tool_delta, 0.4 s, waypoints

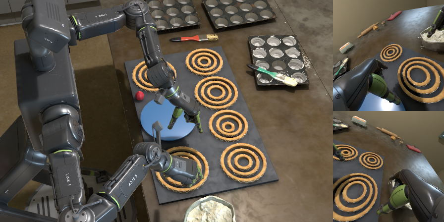R 59 1353 847, 4 98 20, 100 -2 -8, 64, tips 15 -8 124, 15 99 126, 6 43 74, -10 40 67, -21 39 59. L 68 1378 1055, -4 97 -24, -99 0 15, 64, tips 15 8 124, 15 -98 126, 6 -43 74, -10 -40 66, -22 -39 59. Base. Camera 2288, 0 77 63, 100 0 0

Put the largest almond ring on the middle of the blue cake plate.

R492471581497511516499t500500500i500503499m500500501r500501500l500500500 L498488560499507510501t500500500i500497499m500500501r500500500l500500500
